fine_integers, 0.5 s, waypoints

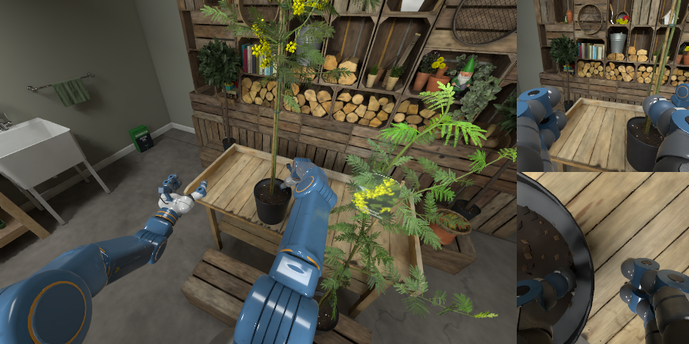R 197 -841 1023, 21 -30 -93, -71 -70 6, 44, tips 0 -38 115, 15 27 117, -15 29 117. L 434 -403 1315, 20 -97 10, -98 -19 10, 80, tips 0 52 116, 15 -50 118, -15 -50 118. Camera 18 -76 1771, 34 -68 -65, -90 -44 0
19658,-84055,102290,26899,-11077,4670,4381,0,-3837,11497,1498,2690,11744,-1534,2917,11681,43445,-40297,131544,13068,-9584,13331,7963,0,5181,11576,1541,-5045,11767,-1515,-5038,11769

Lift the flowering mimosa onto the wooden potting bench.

19798,-84158,103815,26896,-11075,4669,4160,0,-3352,11577,1498,3112,11750,-1534,3169,11781,43436,-40316,131537,13067,-9587,13332,8002,0,5242,11573,1529,-5033,11756,-1505,-5070,11768
